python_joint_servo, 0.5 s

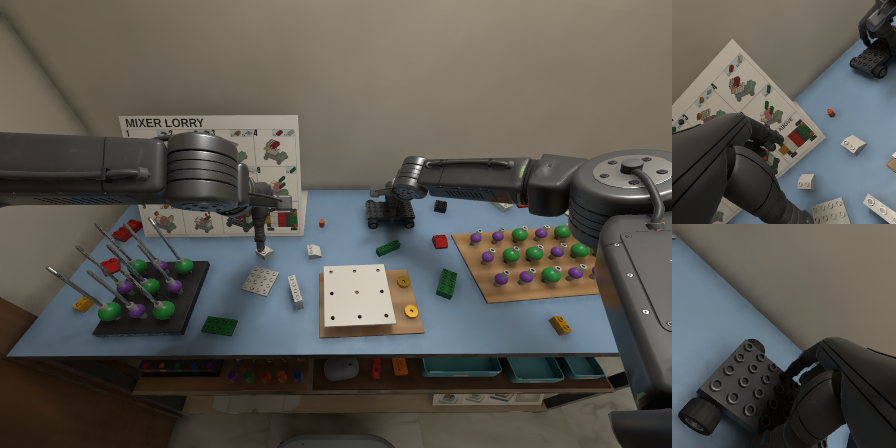R joints 97 28 -120 77 64 -44 69, 663 -149 36, 0 0 -100, 100 0 0, 40, tips 12 2 105, 12 73 105, 5 38 52, -9 36 47, -18 35 42. L joints 115 48 -106 131 67 -78 87, 457 126 187, 0 0 -100, -100 0 0, 81, tips 13 10 103, 18 -89 104, 3 -90 105, -11 -90 102, -24 -88 86. Torso joints 631. Base. Head 0 46. Camera 135 0 522, 69 0 -72, 0 -100 0
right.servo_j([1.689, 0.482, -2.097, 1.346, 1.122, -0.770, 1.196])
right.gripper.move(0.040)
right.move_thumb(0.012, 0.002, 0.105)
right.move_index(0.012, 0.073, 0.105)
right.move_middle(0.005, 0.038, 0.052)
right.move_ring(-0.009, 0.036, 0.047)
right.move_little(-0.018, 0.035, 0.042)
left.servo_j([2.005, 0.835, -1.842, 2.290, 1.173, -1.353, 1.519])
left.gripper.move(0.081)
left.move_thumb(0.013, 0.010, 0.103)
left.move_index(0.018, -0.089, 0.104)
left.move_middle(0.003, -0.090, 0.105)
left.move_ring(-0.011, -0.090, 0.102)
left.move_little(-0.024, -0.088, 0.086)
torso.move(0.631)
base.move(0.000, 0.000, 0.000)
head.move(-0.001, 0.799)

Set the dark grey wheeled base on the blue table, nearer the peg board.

right.servo_j([1.674, 0.477, -2.097, 1.336, 1.109, -0.763, 1.204])
right.gripper.move(0.025)
right.move_thumb(0.014, 0.026, 0.103)
right.move_index(0.014, 0.050, 0.102)
right.move_middle(0.005, 0.038, 0.053)
right.move_ring(-0.009, 0.035, 0.047)
